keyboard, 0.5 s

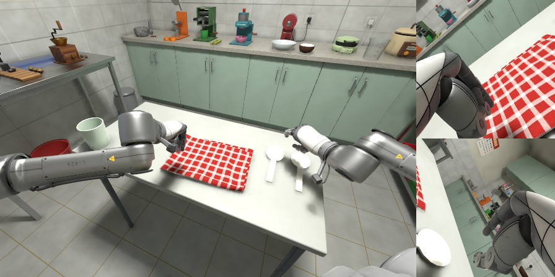R 320 441 526, 3 70 71, -55 -58 60, 18, tips 15 27 134, 16 76 135, 7 47 80, -11 43 71. L -95 428 469, 8 98 18, -39 19 -90, 0, tips 23 -48 87, 19 -52 134, 7 -47 80, -10 -43 71. Head -21 39. Camera 533, 0 63 77, 100 0 0

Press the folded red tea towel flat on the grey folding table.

R> a37 r5 s4 k19 e1 l1 L> d73 f11 s23 i6 e7 l4
